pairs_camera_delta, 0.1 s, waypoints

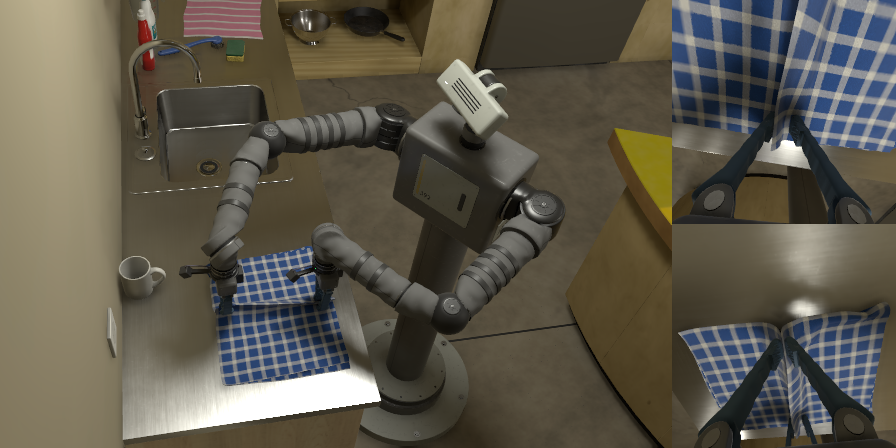R -284 215 1791, -9 66 75, -26 -74 62, 4. L -40 208 1884, -9 66 75, -26 -74 62, 18. Camera 1567, 8 -66 -75

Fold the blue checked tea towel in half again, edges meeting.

R: position x=+0 y=+0 z=+0 rotation rx=-0.1 ry=+0.2 rz=+0.2 grip=+1 | L: position x=+0 y=+3 z=+3 rotation rx=+0.0 ry=+0.3 rz=-0.2 grip=-6
